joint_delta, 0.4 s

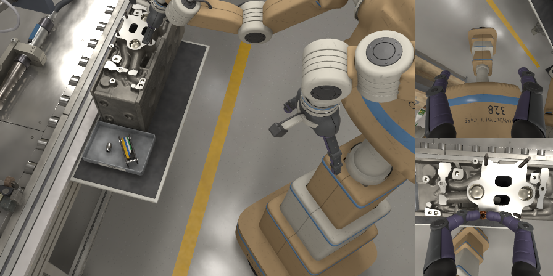R joints 24 27 22 82 57 -100 49, 379 -638 1120, 24 -24 -94, -70 -71 0, 9, tips 0 -14 131, 0 11 130. L joints 150 -18 -134 74 -12 80 -53, 313 -24 1416, -18 0 -98, 0 -100 0, 126, tips 0 75 146, 0 -74 147. Torso joints 761. Camera 681 193 2117, -25 -39 -88, -86 50 2

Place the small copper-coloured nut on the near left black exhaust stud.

R498500495504502497504491t500503499i500495497
